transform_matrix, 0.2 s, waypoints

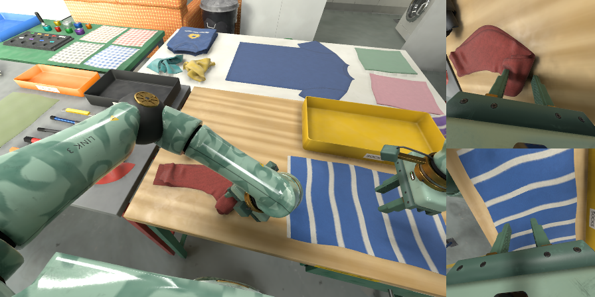R 376 -334 972, 5 7 -100, 99 -12 4, 40. L 350 16 876, 23 39 -89, -44 -77 -45, 46. Base. Head 10 52. Camera 127 13 1406, 61 11 -79, 17 -99 0
right matrix: 0.121 0.991 0.051 0.376 0.990 -0.124 0.071 -0.334 0.077 0.042 -0.996 0.972; gripper: 0.040
left matrix: 0.866 -0.444 0.230 0.350 -0.500 -0.772 0.392 0.016 0.004 -0.454 -0.891 0.876; gripper: 0.046
base: 0.000 0.000 0.000
head: 0.173 0.907

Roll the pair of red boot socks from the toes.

right matrix: 0.125 0.991 0.055 0.377 0.989 -0.129 0.071 -0.334 0.077 0.046 -0.996 0.972
left matrix: 0.866 -0.444 0.230 0.349 -0.500 -0.772 0.393 0.016 0.002 -0.455 -0.890 0.875
